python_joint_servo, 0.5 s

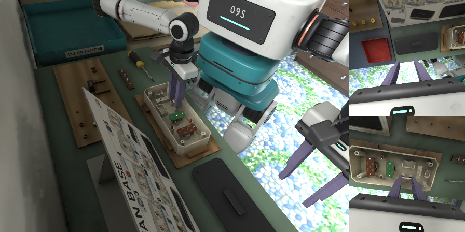R joints 85 25 -85 123 -92 95 -63, 317 -53 44, 0 0 -100, -33 -94 0, 31. L joints 115 64 -95 98 103 -105 16, 438 360 189, 0 0 -100, -33 -94 0, 50. Torso joints 286. Base. Camera 765 289 583, -54 -40 -74, -67 74 9
right.servo_j([1.481, 0.429, -1.483, 2.148, -1.614, 1.657, -1.092])
right.gripper.move(0.031)
left.servo_j([2.001, 1.114, -1.661, 1.710, 1.801, -1.835, 0.282])
left.gripper.move(0.050)
torso.move(0.286)
base.move(0.000, 0.000, 0.000)

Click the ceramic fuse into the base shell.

right.servo_j([1.474, 0.429, -1.490, 2.151, -1.623, 1.653, -1.090])
right.gripper.move(0.021)
left.servo_j([2.001, 1.114, -1.661, 1.709, 1.801, -1.836, 0.281])
